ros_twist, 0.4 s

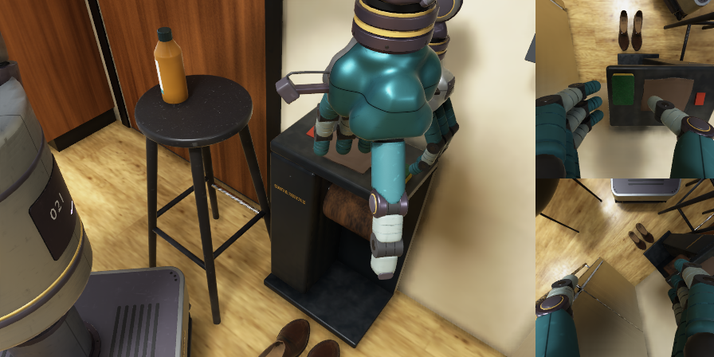R 680 -162 328, 0 0 -100, 0 100 0, 202, tips 0 -119 232, 37 116 235, 0 116 235, -37 116 235. L 882 187 115, -2 0 -100, -71 71 1, 100, tips 0 65 232, 37 -63 234, 0 -63 235, -37 -63 234. Camera 510 -606 781, 6 73 -68, 100 -9 -1

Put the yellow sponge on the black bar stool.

right_twist: {linear: {x: 0.000, y: 0.000, z: 0.000}, angular: {x: 0.00, y: 0.00, z: 0.00}}
right_gripper: {position: 0.202}
right_thumb: {thumb_x: 0.000, thumb_y: 0.000, thumb_z: 0.000}
right_index: {index_x: 0.000, index_y: 0.000, index_z: 0.000}
right_middle: {middle_x: 0.000, middle_y: 0.000, middle_z: 0.000}
right_ring: {ring_x: 0.000, ring_y: 0.000, ring_z: 0.000}
left_twist: {linear: {x: 0.008, y: -0.001, z: -0.017}, angular: {x: 0.00, y: 0.00, z: 0.00}}
left_gripper: {position: 0.100}
left_thumb: {thumb_x: 0.000, thumb_y: 0.000, thumb_z: 0.000}
left_index: {index_x: 0.000, index_y: 0.000, index_z: 0.000}
left_middle: {middle_x: 0.000, middle_y: 0.000, middle_z: 0.000}
left_ring: {ring_x: 0.000, ring_y: 0.000, ring_z: 0.000}
